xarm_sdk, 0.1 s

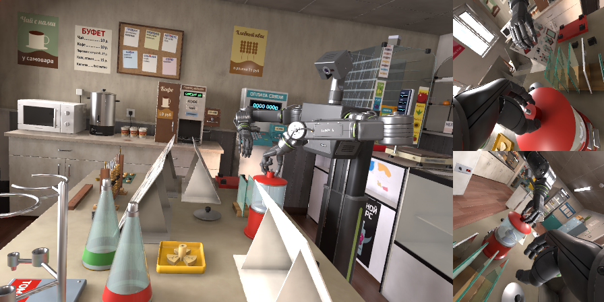R 432 -80 272, 8 20 -98, 26 94 21, 30, tips 13 18 104, 18 61 106, 4 60 105, -10 61 102, -23 62 92. L 438 139 251, 0 0 -100, -51 86 0, 25, tips 12 -18 105, 20 -54 105, 4 -56 106, -9 -36 47, -18 -35 43. Base. Camera 1070 1095 508, -41 -90 -17, -91 40 11
right.set_servo_cartesian([431.7, -79.5, 272.3, 167.7, 1.6, 164.3])
right.set_gripper_position(317)
right.move_thumb(13.1, 17.7, 104.3)
right.move_index(17.5, 60.7, 105.8)
right.move_middle(3.8, 60.1, 104.8)
right.move_ring(-10.4, 60.9, 102.0)
right.move_little(-23.4, 62.4, 91.7)
left.set_servo_cartesian([437.7, 138.8, 251.2, -179.9, 0.3, -149.6])
left.set_gripper_position(260)
left.move_thumb(12.1, -17.5, 104.7)
left.move_index(20.3, -53.8, 105.2)
left.move_middle(4.3, -55.8, 106.1)
left.move_ring(-8.7, -35.9, 47.3)
left.move_little(-18.3, -34.7, 43.2)
base.move(0.0, 0.0, 0.0)

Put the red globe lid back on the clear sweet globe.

right.set_servo_cartesian([431.6, -79.5, 272.4, 167.7, 1.6, 164.3])
right.set_gripper_position(318)
right.move_thumb(13.0, 17.3, 105.0)
right.move_index(17.5, 60.6, 105.8)
right.move_middle(3.8, 60.1, 104.7)
right.move_ring(-10.3, 61.1, 101.6)
right.move_little(-23.7, 62.4, 91.3)
left.set_servo_cartesian([437.5, 139.2, 273.6, -179.9, 0.3, -149.6])
left.set_gripper_position(303)
left.move_thumb(12.1, -15.5, 104.7)
left.move_index(20.3, -56.0, 105.3)
left.move_middle(4.3, -58.8, 106.1)
left.move_ring(-8.9, -35.3, 46.7)
left.move_little(-17.9, -34.7, 43.3)
base.move(0.1, 0.1, 0.0)
